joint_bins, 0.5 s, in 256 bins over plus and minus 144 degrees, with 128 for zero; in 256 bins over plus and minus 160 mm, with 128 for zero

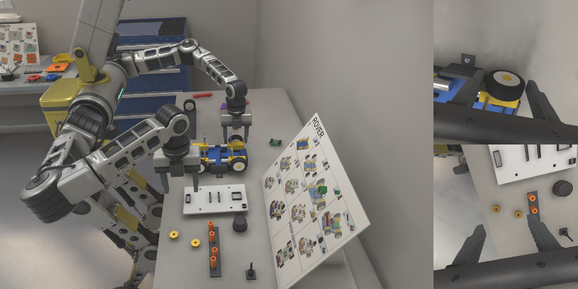R joints 142 82 -123 118 -75 104 -55, 330 -366 177, 0 1 -100, 100 2 0, 66. L joints 100 9 -108 70 106 -77 -32, 506 12 53, -1 -3 -100, 100 -1 -1, 66. Torso joints 371. Base. Camera 419 -968 753, 1 81 -59, 100 -4 -3

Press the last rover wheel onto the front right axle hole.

128 128 128 128 128 128 128 152 135 136 130 139 130 124 130 152 128 128 128 128
